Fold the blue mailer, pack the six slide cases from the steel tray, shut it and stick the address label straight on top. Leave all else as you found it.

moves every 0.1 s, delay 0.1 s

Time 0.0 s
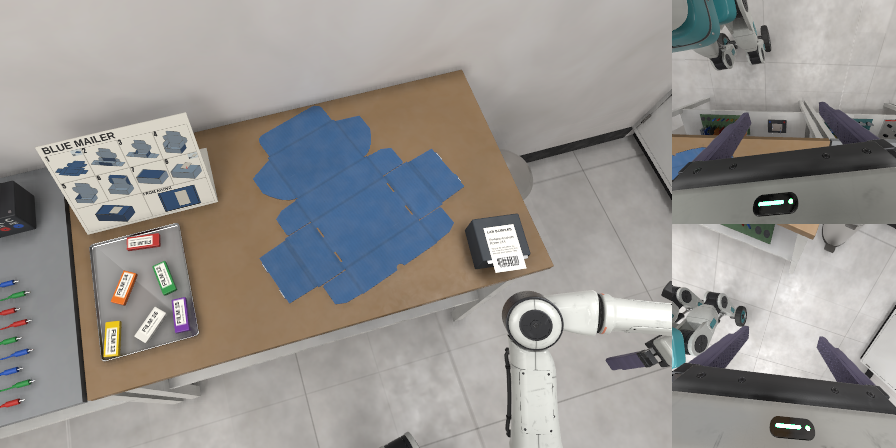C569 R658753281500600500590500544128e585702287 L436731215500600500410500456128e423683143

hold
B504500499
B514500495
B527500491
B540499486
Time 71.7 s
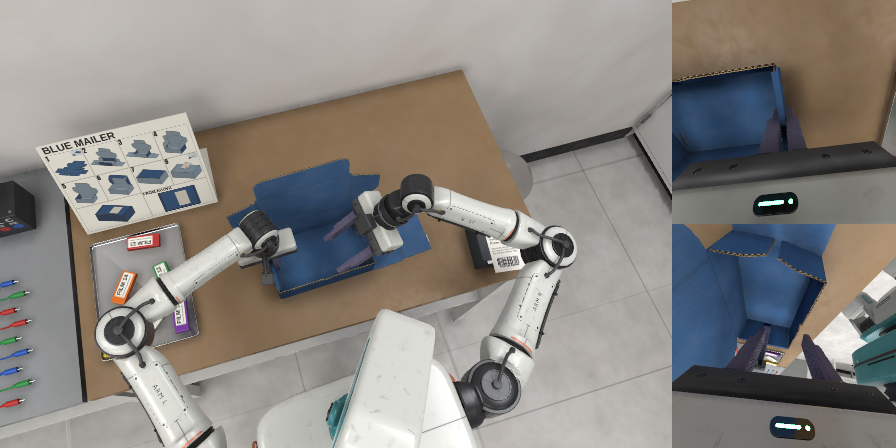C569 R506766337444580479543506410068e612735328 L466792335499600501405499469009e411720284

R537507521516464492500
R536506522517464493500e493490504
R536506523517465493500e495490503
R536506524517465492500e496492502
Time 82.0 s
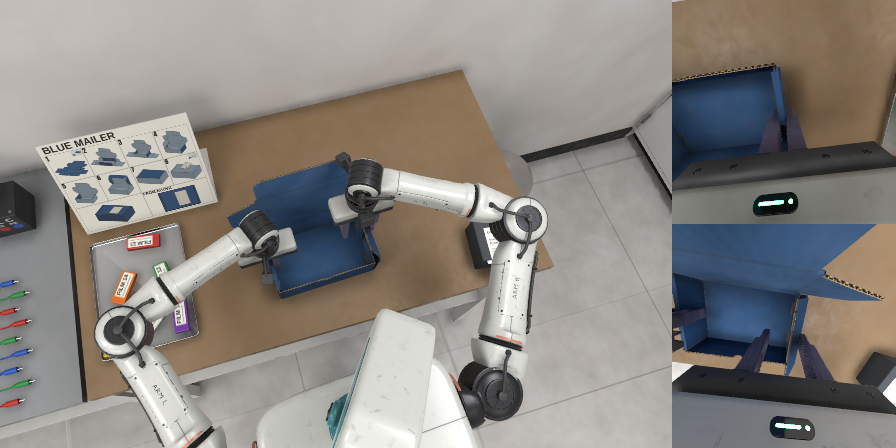C569 R516769351500600501595500531052e590714335 L466792336499600501405500469009e411719284

R477512494
R478518494
R483525496
R490532498
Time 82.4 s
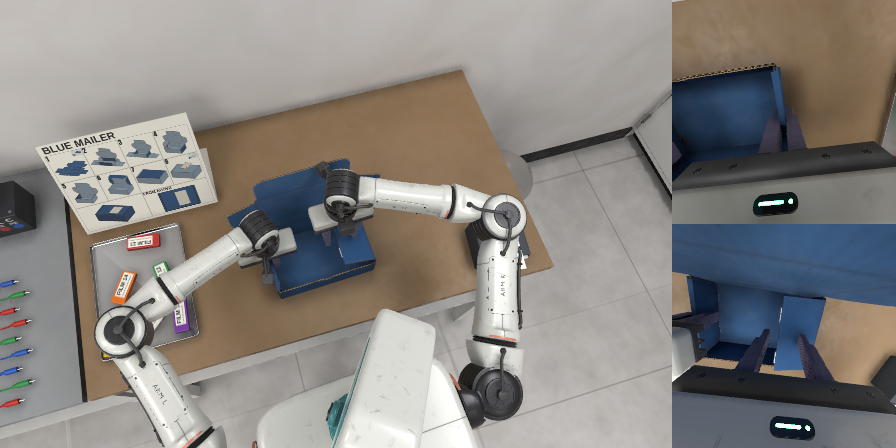C569 R506774348500600501595500531053e581714337 L466792336499600501405499469009e411719284

R497534500
R501532502
R503526503
R504515502
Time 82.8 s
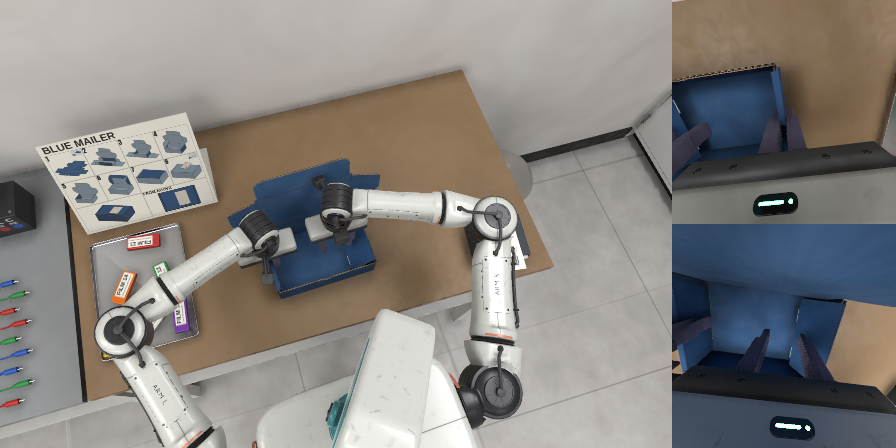C569 R505787348500600501595500531052e579721338 L466792336499600501405500469009e411719285

R500484501
R499456501499500501500e498477497
R510450505498500505500e518478494
R525460510496500510500
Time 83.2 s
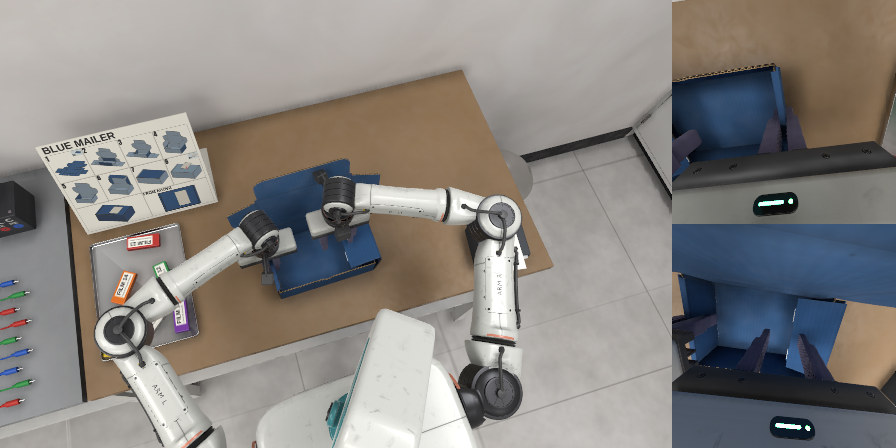C569 R505777348498600500595502531052e580718337 L466792336499600501405500469009e411719284

R540471514494500516500
R548480517493500520500
R549493517492500524500
R544503516491500527500
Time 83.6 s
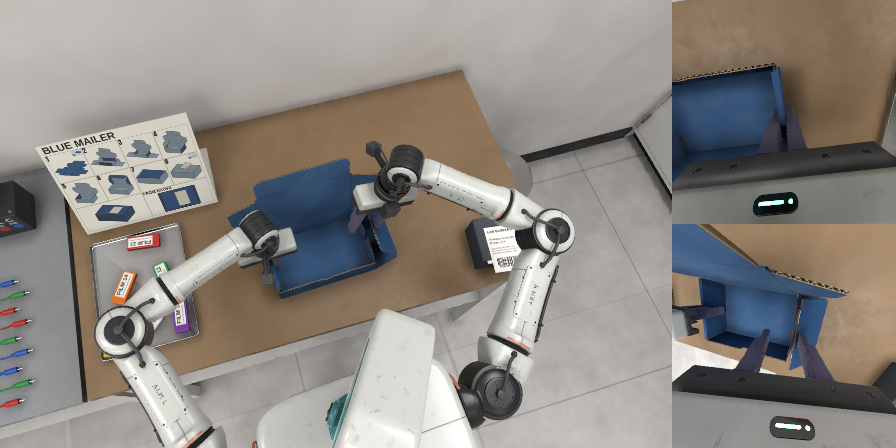C569 R523765354473596492591529530052e604719331 L466792336499600501405500469009e411719284

R538513513490500528500
R531520511489499529500
R516526507490500528500e526522474
R502529503492500525500e514517484
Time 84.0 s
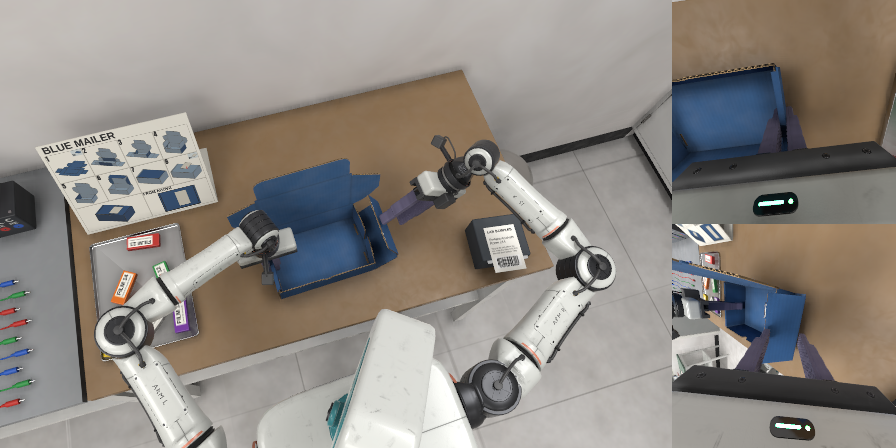C569 R539771358435573478569568523052e627732317 L466792336499600501405499469009e411719284

R497521501496500516500e506512492
R498510501498501506500
R499503501499500501500
hold
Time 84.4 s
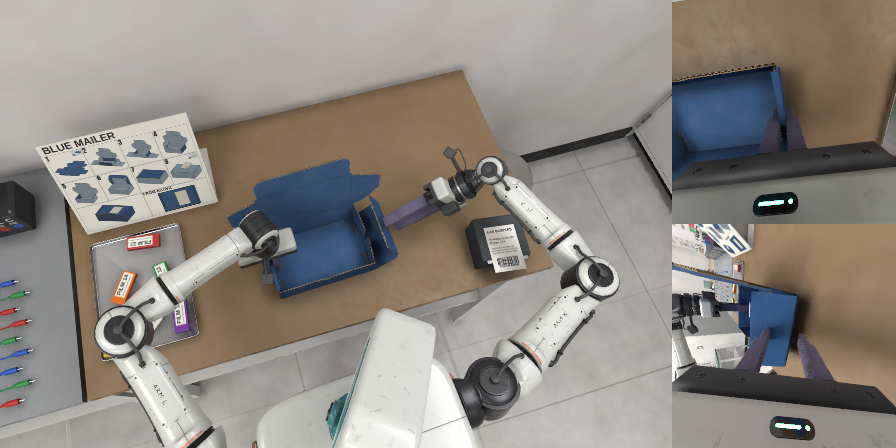C569 R538778358422557475555582518052e631737312 L466792336499600501405500469009e411719284

R500501501500500500500
hold
R498502501
R489506497499500501500
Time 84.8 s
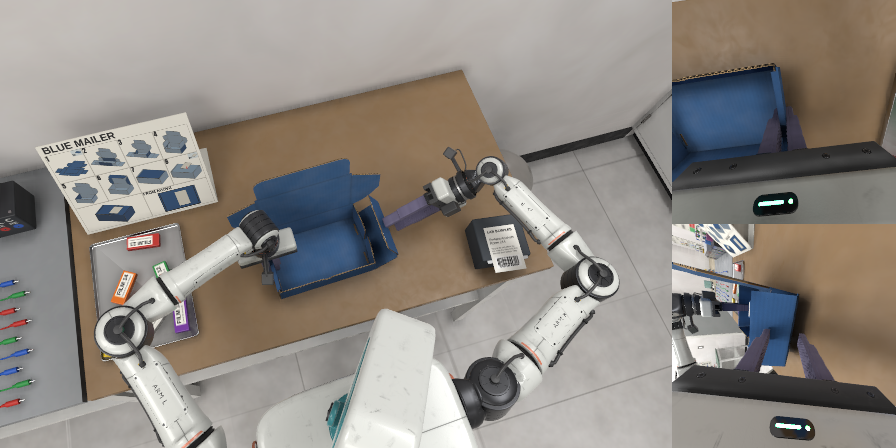C569 R538778358422557475554582518052e631737312 L466792336499600501405499469009e411719285

R480509494
R477506493502500494500
R478501493505500485500
R479496494506500480500
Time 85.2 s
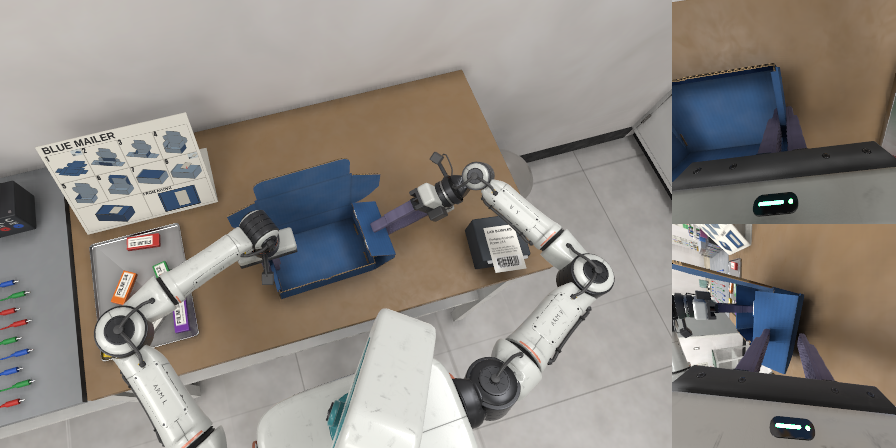C569 R530780356425562476559579519052e629738314 L466792336499600501405499469009e411719284

R481495495507500478500
R481496496507500477500
R481500496507501477500
R483504496507501477500e461477525
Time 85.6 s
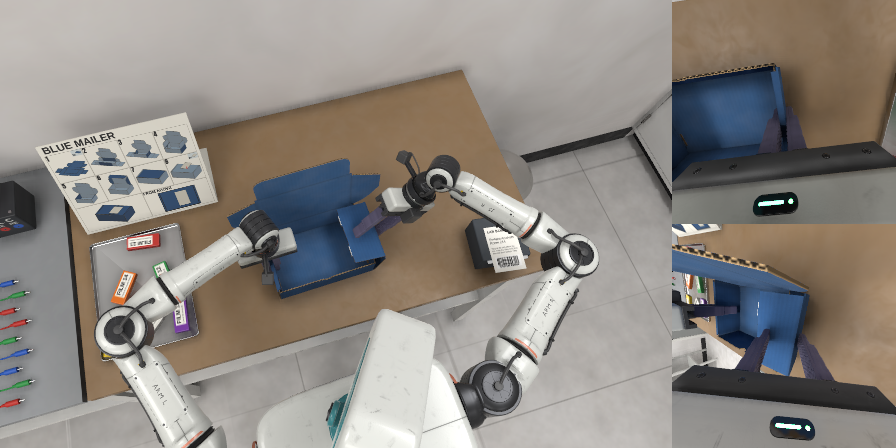C569 R522778353450585484581553526053e620732323 L466792336499600501405499469009e411719285

R487509497508500476500
R492517499508500475500
R498522501507500475500
R503522502506500481500
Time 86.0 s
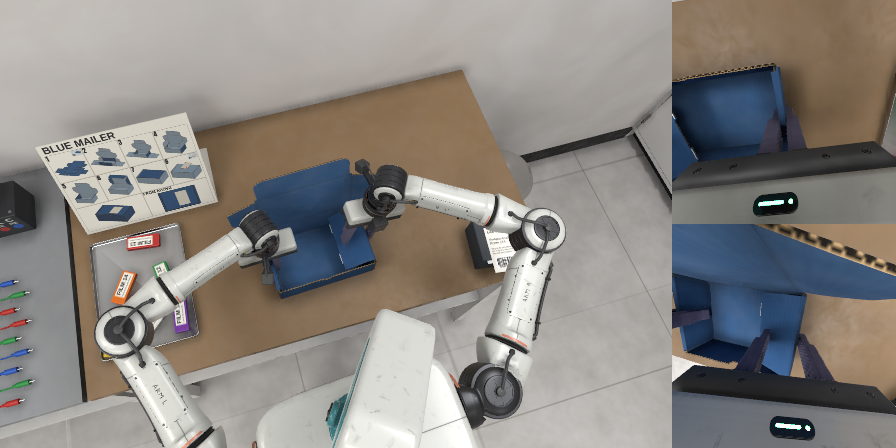C569 R517783351484599495594516530052e602723333 L466792336499600501405499469009e411719285

R506519503504500488500
R506512503
R503505502500500498500
hold
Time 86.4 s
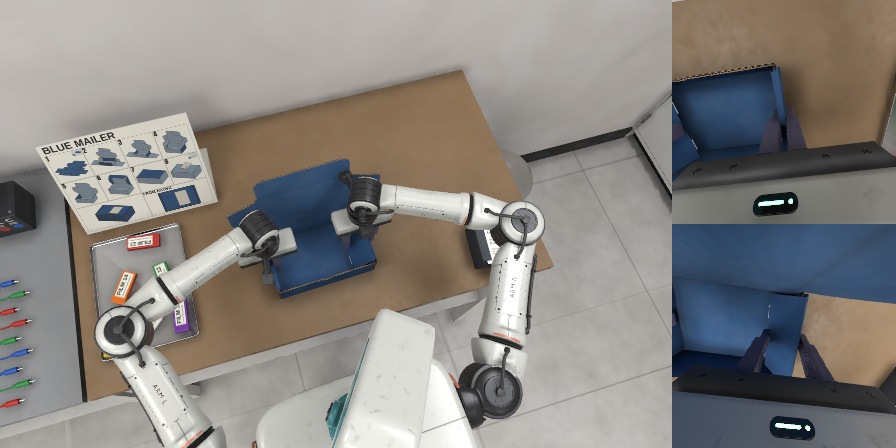C569 R519789352500600500595500530053e592722336 L466792336499600501405499469009e411719285

hold
L500501501500500500500
hold
hold
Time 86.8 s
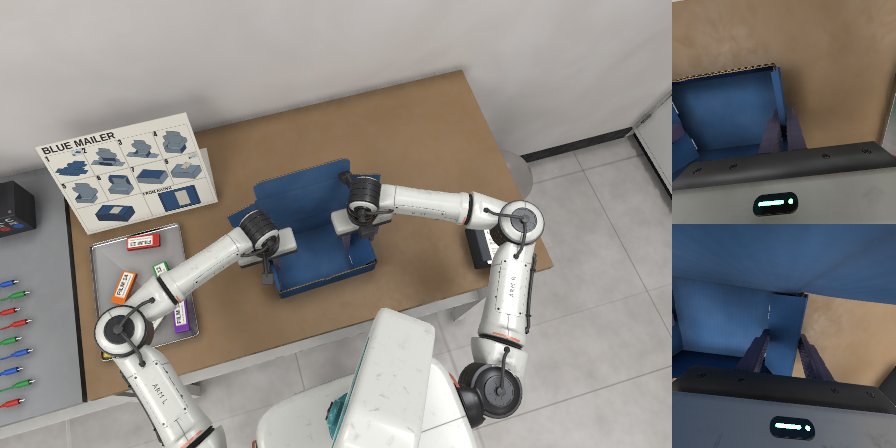C569 R519789352500600500595500530052e592722336 L466792336499600501405499469009e411719284

hold
R502501501500500500460 L500501500500500500515
R504501501500500500460
R505501501500500500460
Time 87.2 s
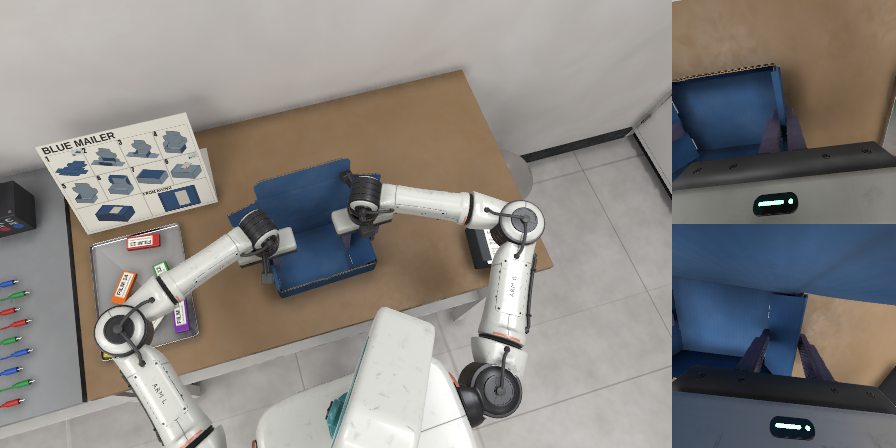C569 R519789352500600500595500530051e592722336 L466792336500600501405500469009e411719284

R506501502500500500468 L499500500
R504500502 L500494500499500500500
R504500502 L501488500499500499500
L501482500
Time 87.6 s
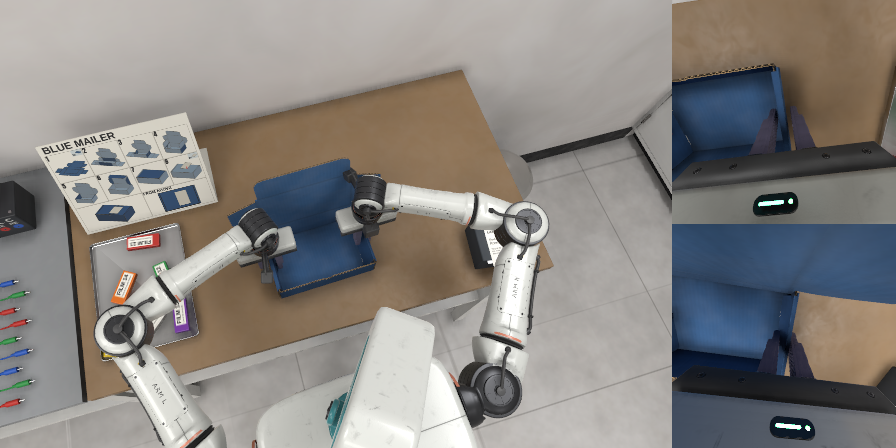C569 R521789353500600500595500531013e594722335 L466791336500600500405500469024e411719284

R501501500 L499477500500501500500
R500505500 L500474500
R500509500500500500496 L503473499
R500513500500500500504 L504473499
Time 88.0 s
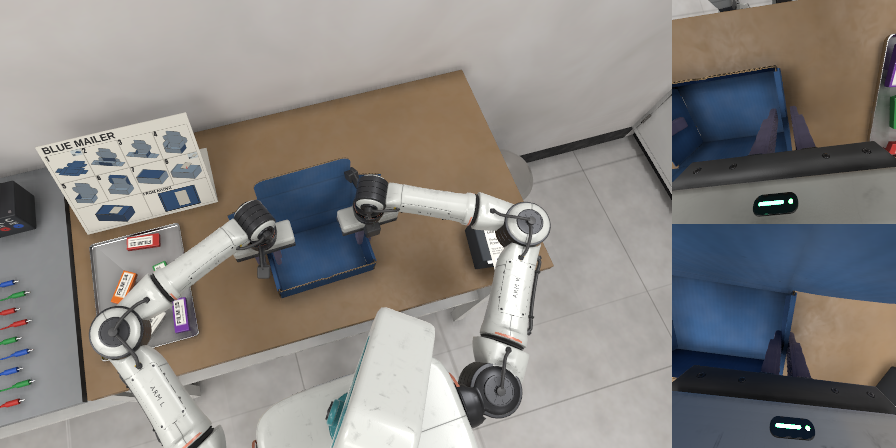C569 R522790353500600500595500530009e595722335 L466781336500600500405500470024e412715284

R500516499 L503475500
R500517499 L502485501
hold
R499515499
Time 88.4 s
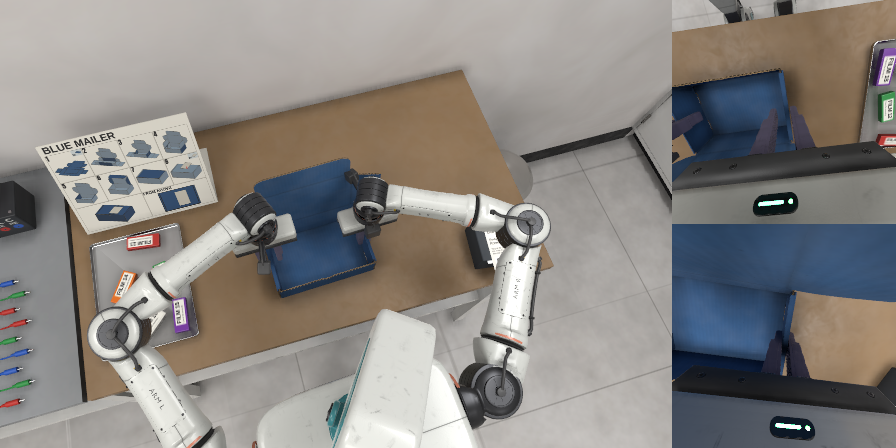C569 R522790353500600501595500530009e595723335 L468772335500600500405500470024e413710284

hold
hold
hold
hold
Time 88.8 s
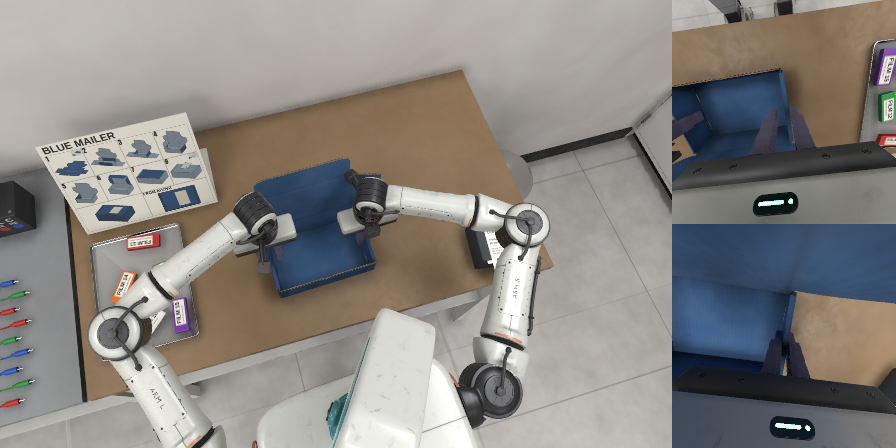C569 R522791354500600501595500530009e595723335 L468772335500600500405500470024e413710284

hold
hold
hold
L500500500
hold
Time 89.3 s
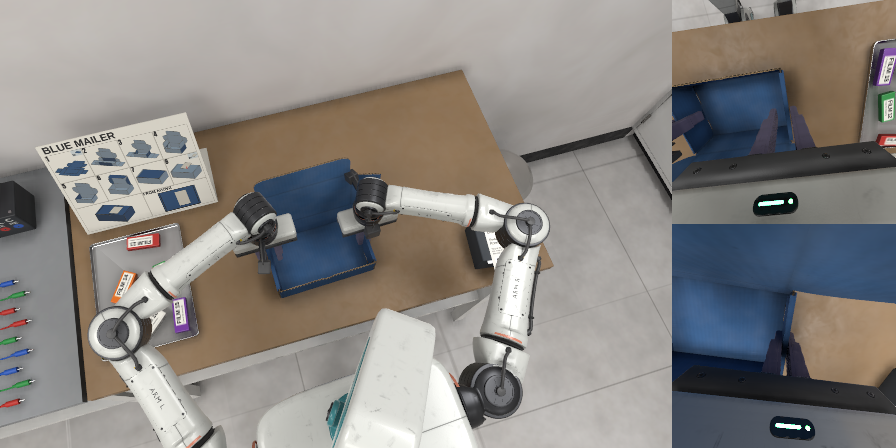C569 R522791354500600501595500530009e595723335 L468772335500600500405500470024e413710284

L499500501
hold
hold
L509492497500485494476
L518484493501471487500
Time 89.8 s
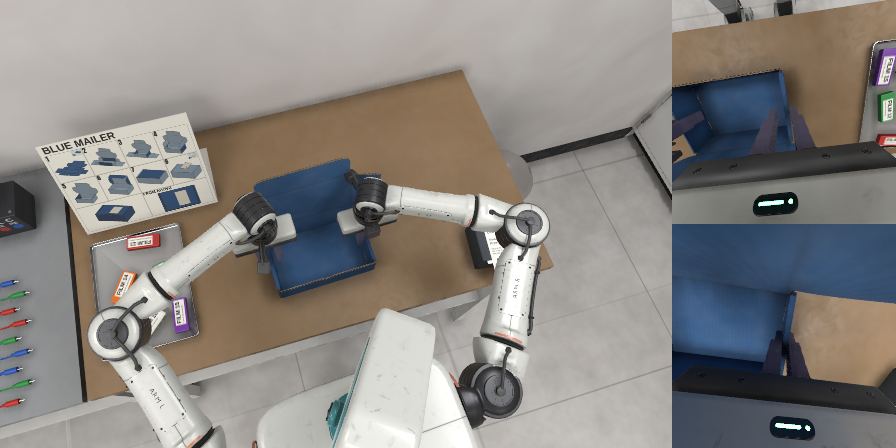C569 R522792354500600501595500530009e595723335 L468771335501600500405501468024e413710283

L521485493498466484500e487497488
L521492496494466483500
L522498498492467483500
L522500499491467483500
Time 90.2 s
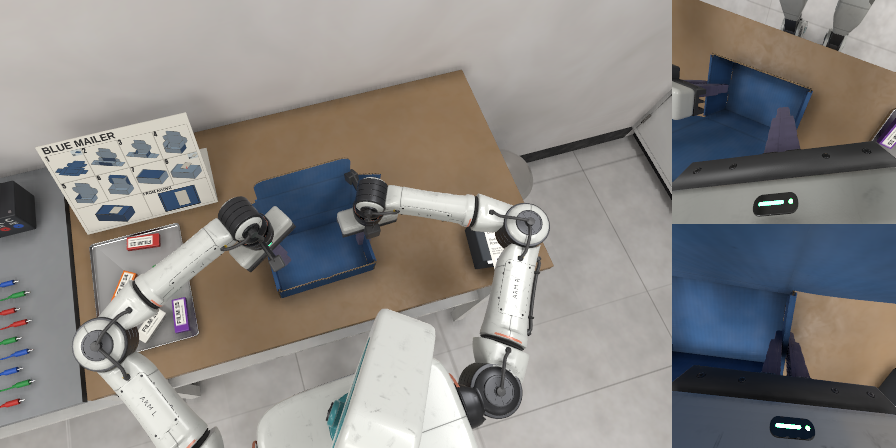C569 R522792354500600501595500530008e595723335 L477766332523597502436517425000e408710279

L523501499490468482500
L522501500490468482500
L521501501490468482500
L522500502490468482500e486508487
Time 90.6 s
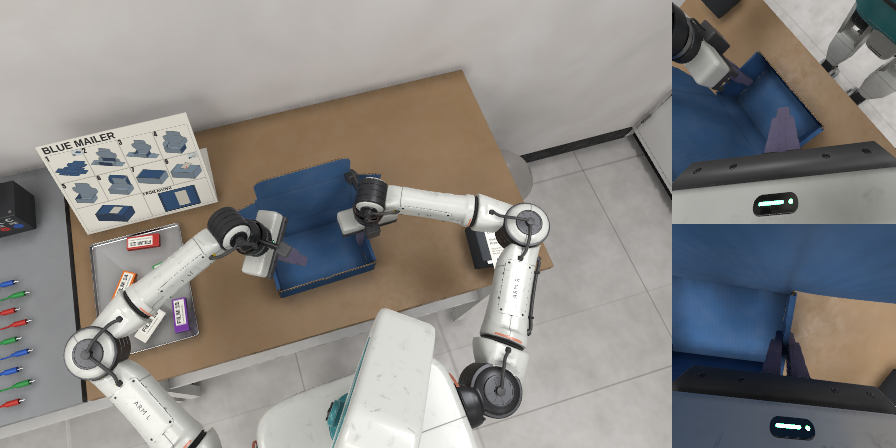C569 R522792354500600501595500530008e595723335 L487766331546589506483515403000e403715276

L524501503492468482500e487504486
L527502506495470482500
L531504510500473481500
L535505513505477482500
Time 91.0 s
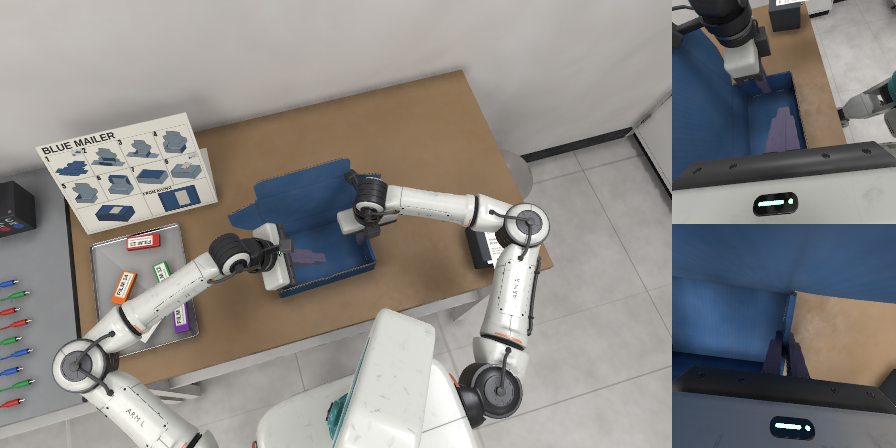C569 R522792354500600501595500530008e595723335 L498766333562575524531504405000e398717271

L533504511507482485500
L528503508506486487500
L525504507506489489500e507518512
L525505507506489490500e507543515
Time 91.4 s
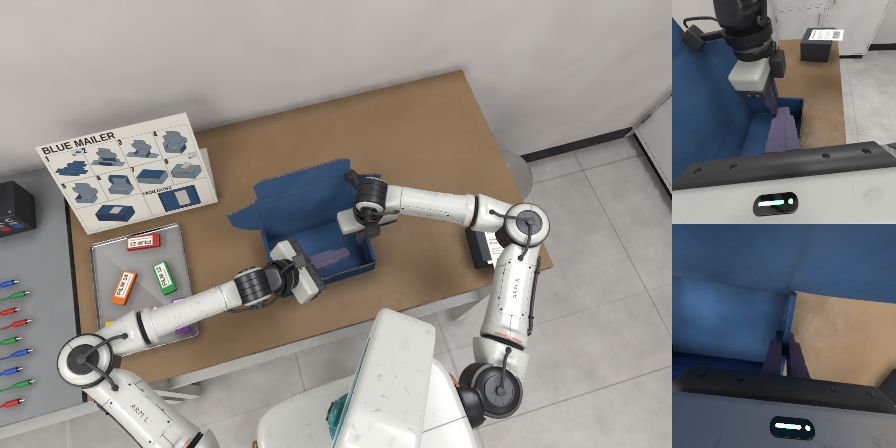C569 R522792354500600501595500530008e595723335 L512768337567558546555502417000e399717272

Re501504500 L526507510505489490500e513557517
L527510512505490491500e520558517
L522513510504493494500e520543513
L514514507e515526508
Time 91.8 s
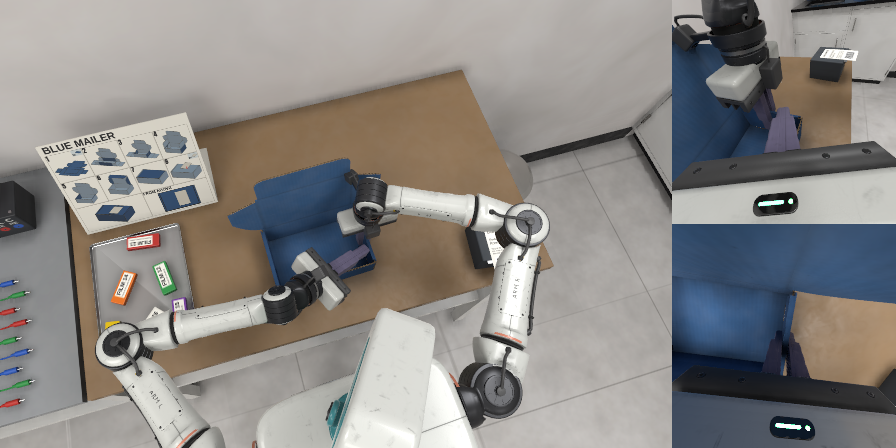C569 R522792354500600501595500530008e595723335 L523772340567545559566500425000e405738279

L506515505
R499511499 L502514502
R499512499 L500517501
R499513499 L500521501
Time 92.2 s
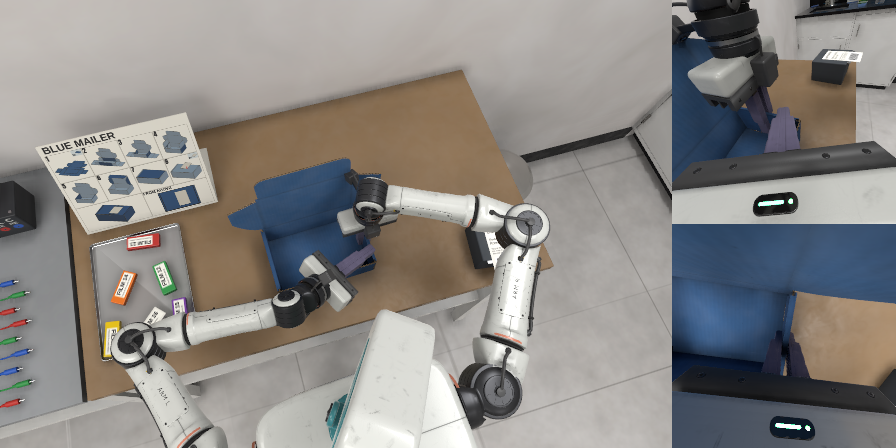C569 R522792354500600501595500530009e595723335 L526775341567542562568501426000e408746281

L500521501
R499511499
L501519502
R499510499499500499500
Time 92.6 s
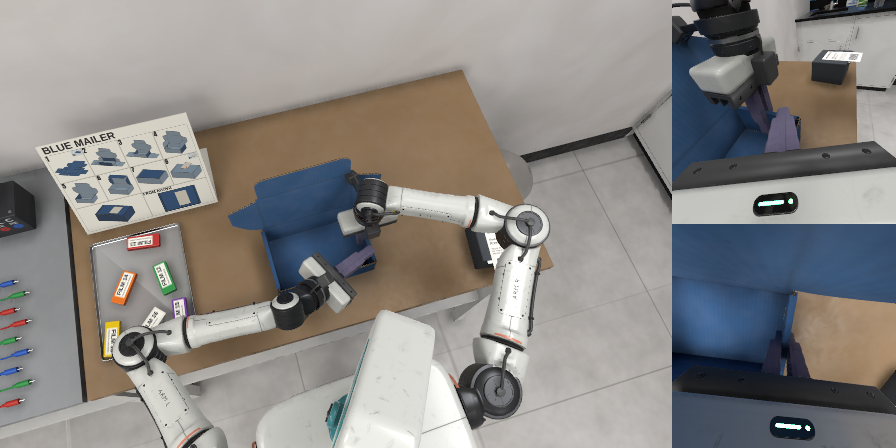C569 R522793354499600501595500530009e595724335 L526776341567540562568501426000e408749280

hold
R500502502500500500500
hold
hold
hold
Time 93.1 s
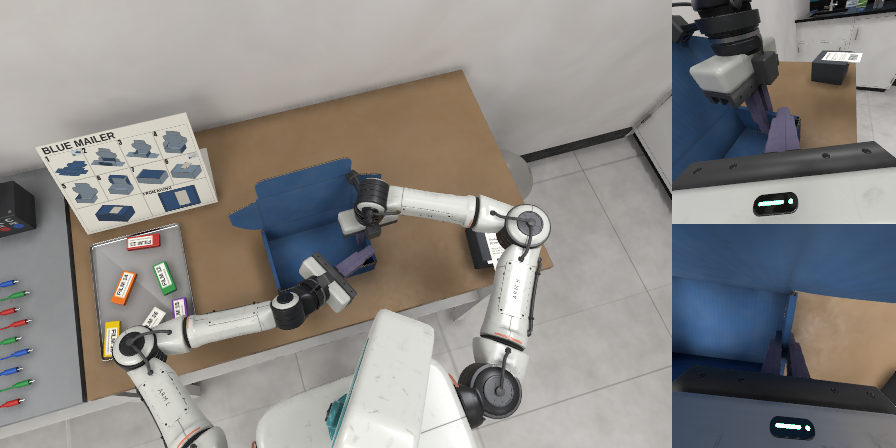C569 R522793354499600501595501530009e596724335 L526776341568540562567500426000e408749280

R500501502500500500500
hold
hold
hold
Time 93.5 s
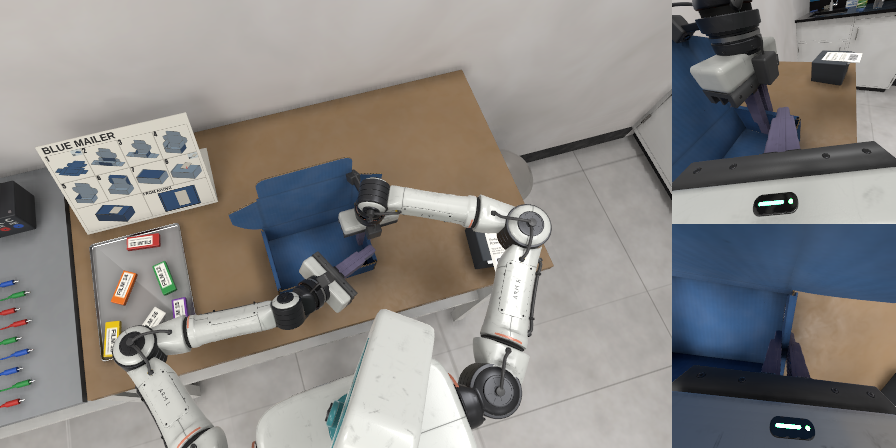C569 R522793354498600501595502530009e596724335 L526776341568540562567500426000e408749280

hold
R500501501500500500500
hold
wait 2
R500501501500500500531 L495501500496500504540
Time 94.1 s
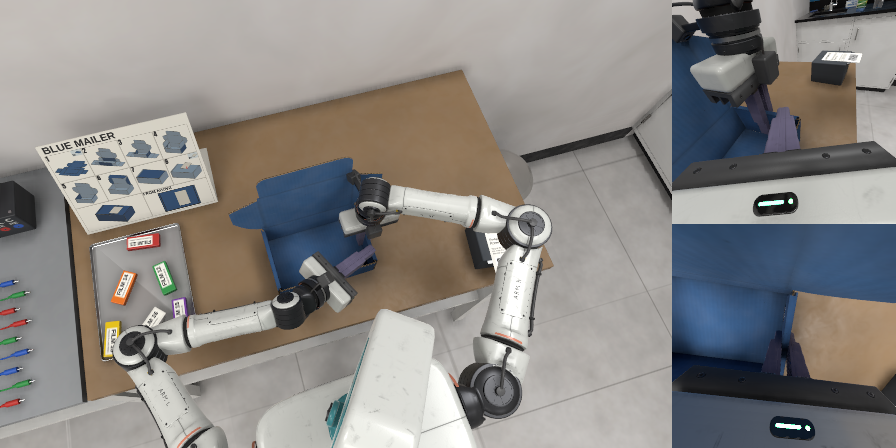C569 R522793354498600501595502530009e597724335 L526776342568540562567500426000e408749280

R500499501500500499500 L489487498495501505500
R501489501500500498500 L480484495495505508500e485448496
R499478499e498495500 L474487491495509510500e483435490
R499473498e497488499 L471492491494511511500e485433484
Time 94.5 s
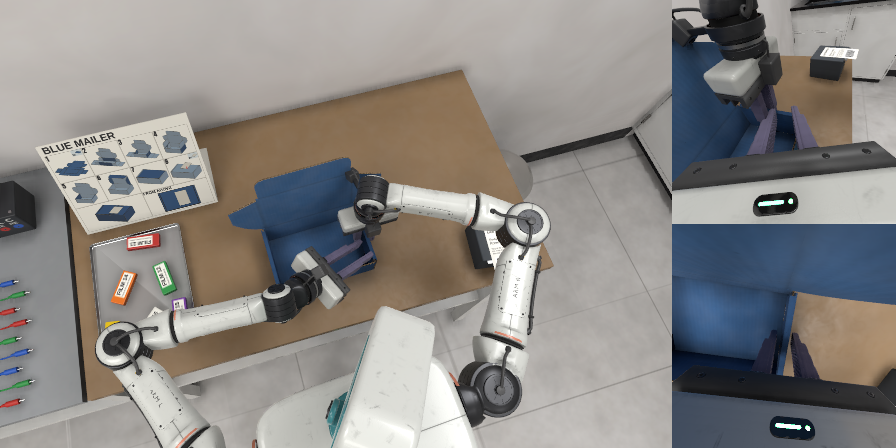C569 R522789354500600501595500531037e596723335 L520771340567549556564501423038e405738279

R501474499499501499500 L471493493494511511500e491447483
R503474500500502499500 L472493494494511511500e492471485
R504475501500502500500 L473495492494511511500e491493488
R507475502500504500500 L473496490493512511500
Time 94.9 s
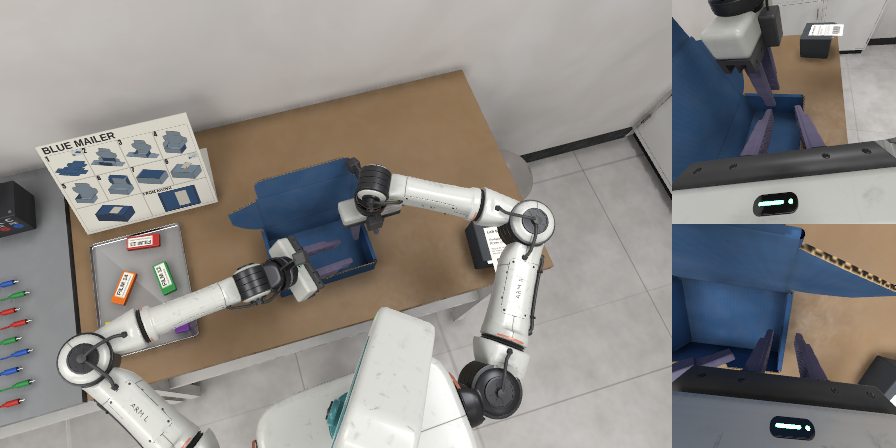C569 R523778353500600501596500529040e595718334 L508768337566563541550503414040e399717272

R521476507499512500500 L466496489493516514500
R537479513500521500500 L459496488494521517500
R547482515500526500500 L461498489497526519500
R549482515500527500500 L466501492501530519500
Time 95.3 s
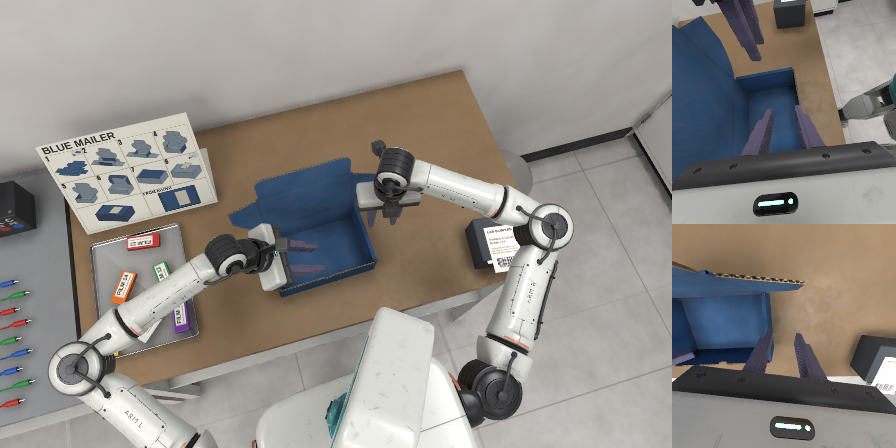C569 R534767357500600500600500507040e601714331 L492766332558580518525504403040e397716269

R545484514500524500500 L469503495504531519500
R537487512500520500500 L469504497505531519500
R524492507500513499500 L468504498506531519500
R511497503500506499500 L468504499506532519500e512487508
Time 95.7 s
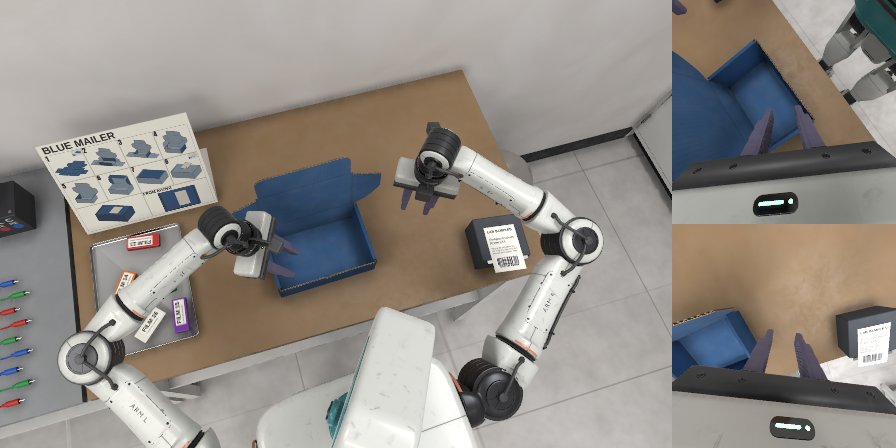C569 R552761363499600500596501473040e614714325 L478767330538592501477511403040e401714274

R503499501500502499500e500496499 L468503499506532519500
L468502500505531519500
L471502500505527517500
L476502501504523514500
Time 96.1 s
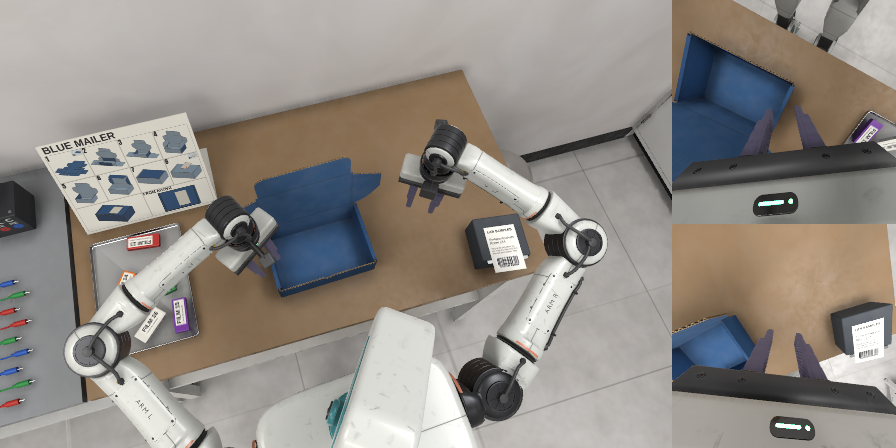C569 R554760363500600500595500470040e615713324 L465768330511599497434506425040e406709277

L485501501503515509500
L494500500501507504500
L498500500
hold
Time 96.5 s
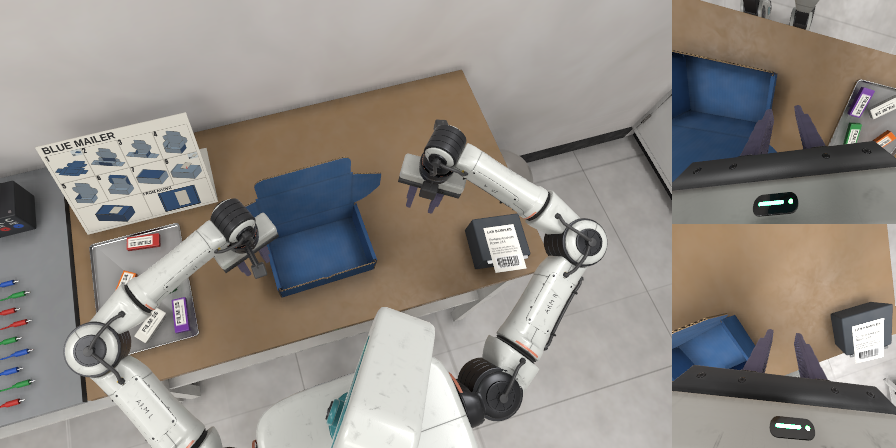C569 R554760363500600500596500470040e615713324 L459768330500600500420500439040e406707277

hold
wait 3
L501500499
L501500498
hold
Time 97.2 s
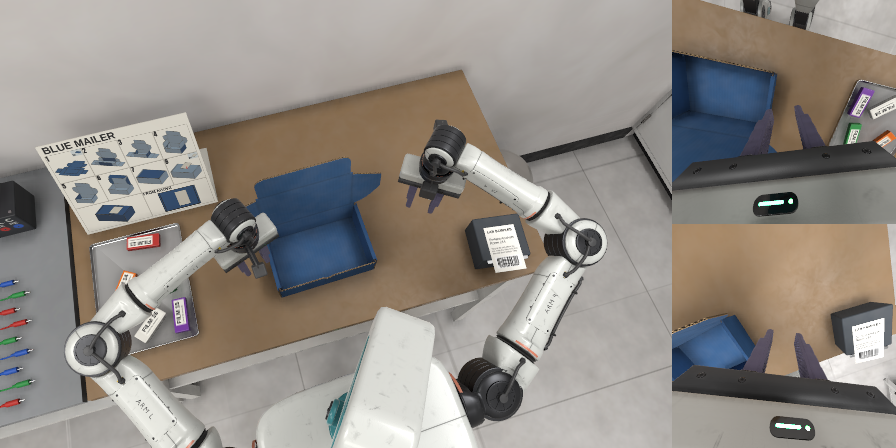C569 R554760363500600500596500470040e615713324 L460768330500600500421500439040e406707277

hold
hold
L477501489500506500504
L455502477500512500500
R499499499 L445503471501514500500
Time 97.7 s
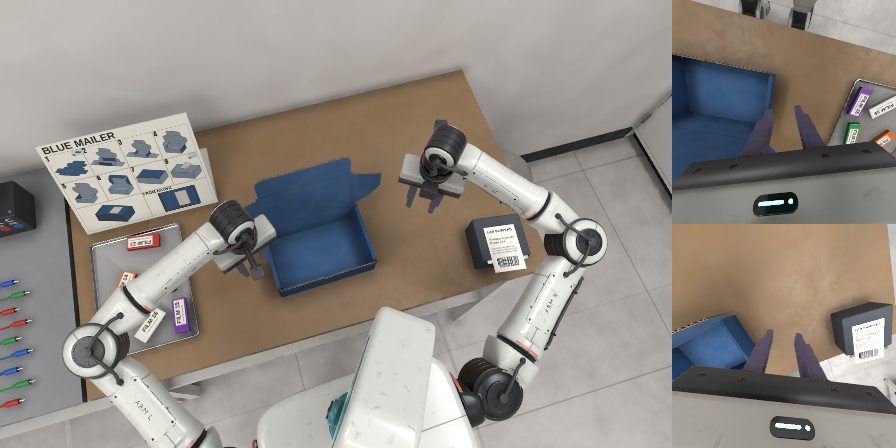C569 R554761363500600500596500470040e615713324 L456768328500600500419500442040e404708274

L446503471500514500500e468509454
L448503472499514501500
L448502473499513501500
L451505474499512500500
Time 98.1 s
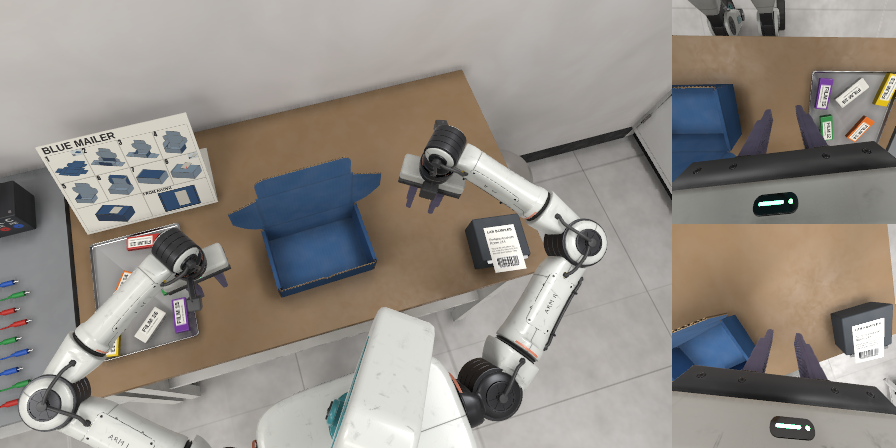C569 R554760363500600500596500470040e615713324 L433769315500600501408501460044e389713254

L457510477500511500500
L469520484500508501503
L482529491499505501500
L492532496
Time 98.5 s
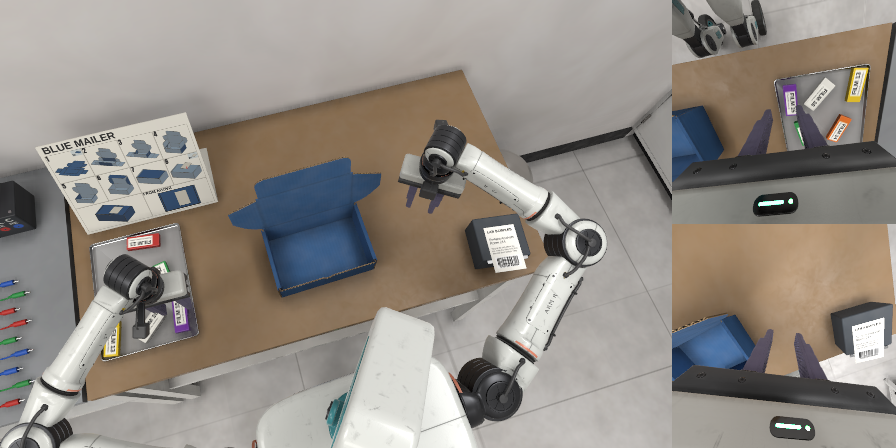C569 R554760363500600500596500470040e615713324 L414774306501600501403501475044e383719238

L498529499e499506498
L500519500500500500503
L500508501500500500494
hold
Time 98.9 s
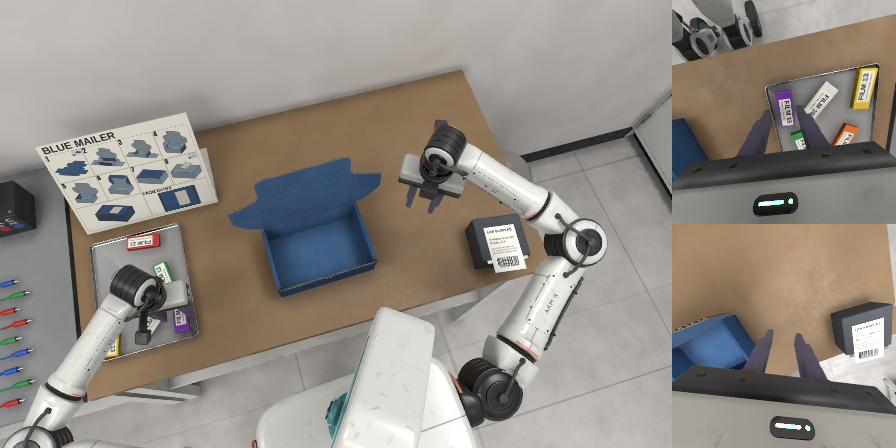C569 R554760363500600500596500470040e615713324 L412786305500600500403500477047e382723236

hold
L500500500
hold
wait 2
L499512497500500500505
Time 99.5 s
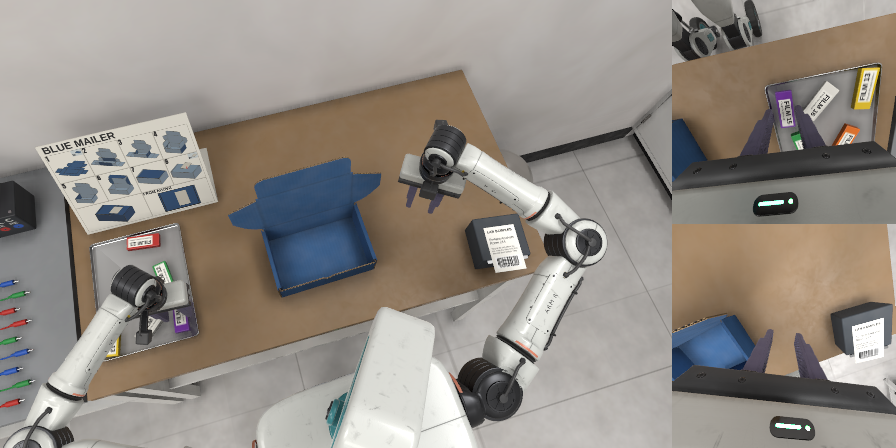C569 R554760363500600500596500470040e615713324 L412786305500600500403500477041e382723236

L498524494
L498525495
L499518499
L500509500
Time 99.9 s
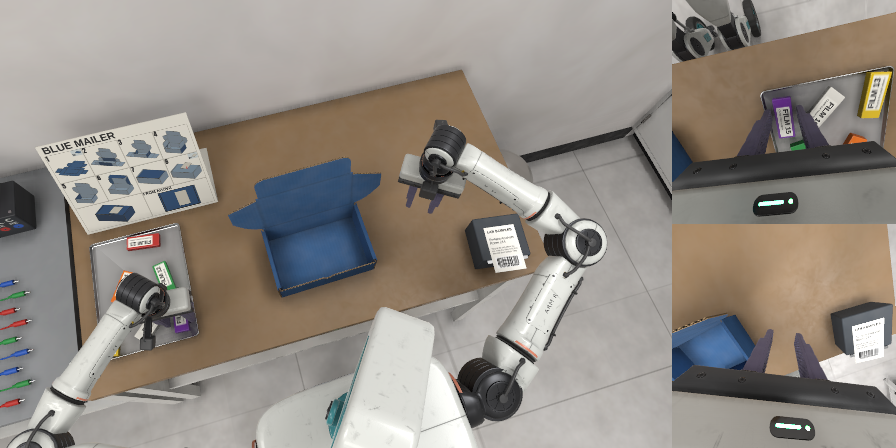C569 R554760363500600500596500470040e615713324 L412795303500600500403500477046e382725235

L500505501
hold
L500505500500500501500
hold
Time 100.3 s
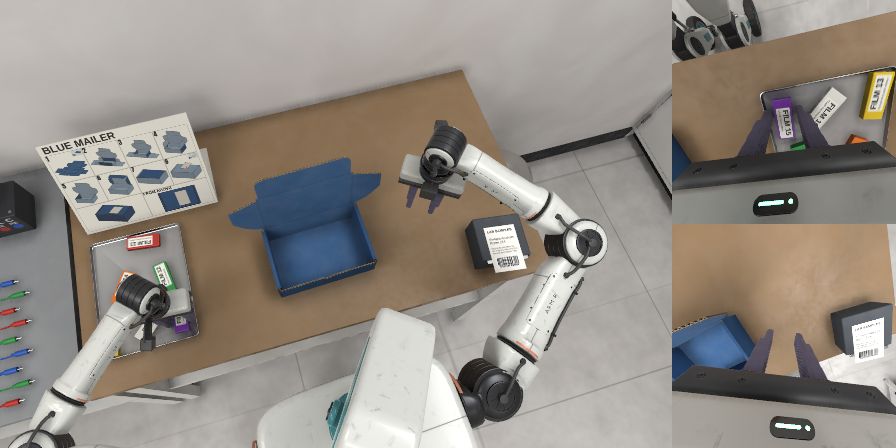C569 R554760363500600500596500470040e615713324 L412795303501600500403501477046e381726234

hold
L500505500500500501482
hold
hold
hold
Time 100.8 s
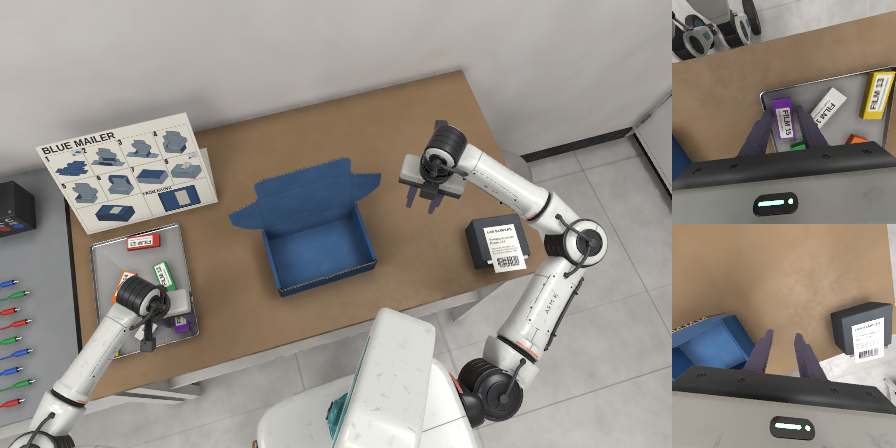C569 R554760363500600500596500470040e615713324 L412795303501600501403501477046e381726234

hold
L498505500499500501500
L498502500499500501492
L498486500
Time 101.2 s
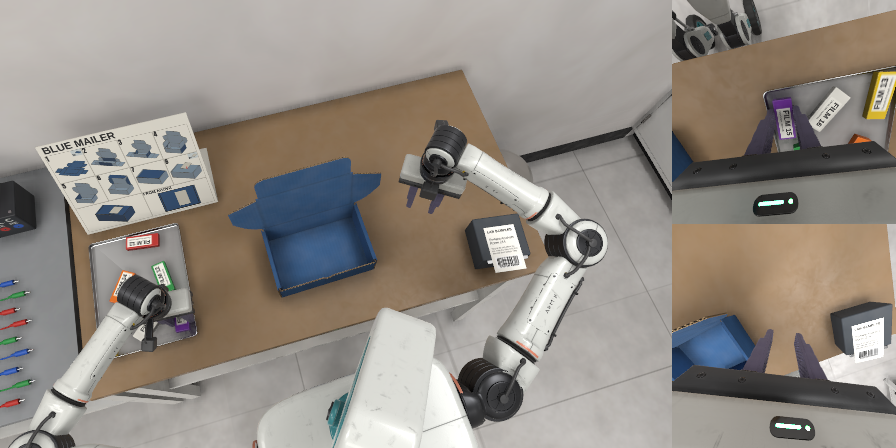C569 R554760363500600500596500470040e615713324 L412795304501600501403501478033e381726234

L498467500
L503457501
L507458503e503484508
L515466508e505483516
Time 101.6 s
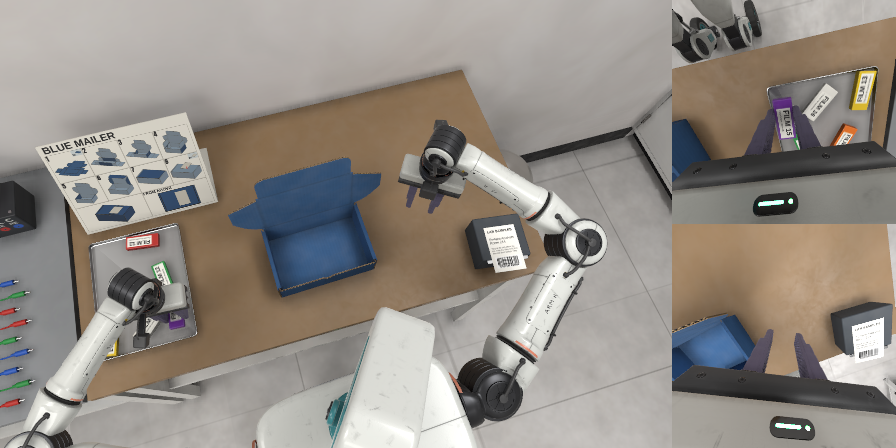C569 R554760363500600500596500470040e615713324 L413781304500600501403500478033e382723235

L524473512499499500500e507483523
L535481517
L544488521500499500500
L550494524
